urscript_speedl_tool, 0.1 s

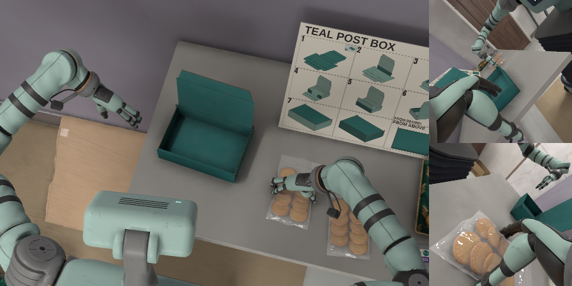R 190 1402 523, -1 100 1, -95 -1 31, 81, tips 12 -15 101, 18 87 105, 3 87 105. L -241 1310 691, 16 98 -6, -92 17 34, 75, tips 12 5 105, 18 -83 106, 3 -83 106. Base. Camera 1413, 0 90 43, 100 0 0

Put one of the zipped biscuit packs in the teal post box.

speedl(in_tool([0.000, 0.000, 0.000, 0.00, 0.00, 0.00]), a=5) # right
rq_move(0) # right
set_thumb([0.000, 0.034, 0.008]) # right
set_index([0.000, 0.000, 0.000]) # right
set_middle([0.000, 0.000, 0.000]) # right
speedl(in_tool([0.000, 0.000, 0.000, 0.00, 0.00, 0.00]), a=5) # left
rq_move(18) # left
set_thumb([0.000, 0.000, 0.000]) # left
set_index([0.000, 0.000, 0.000]) # left
set_middle([0.000, 0.000, 0.000]) # left
set_base([0.000, 0.000, 0.00])
